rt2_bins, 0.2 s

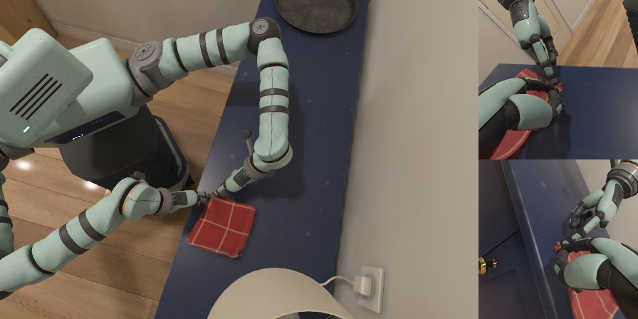R 491 148 809, 13 -3 -99, 26 97 1, 0, tips 27 65 80, 24 92 102, 4 33 54. L 493 277 806, -13 -4 -99, -26 96 0, 0, tips 28 -66 79, 24 -93 101, 4 -34 54. Camera 645 183 1525, -27 20 -94, 50 87 4

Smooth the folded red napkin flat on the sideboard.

0 128 128 131 128 128 128 255 128 128 128 128 127 128 128 128 128 128 128 133 128 128 128 255 128 128 128 128 128 128 128 128 128
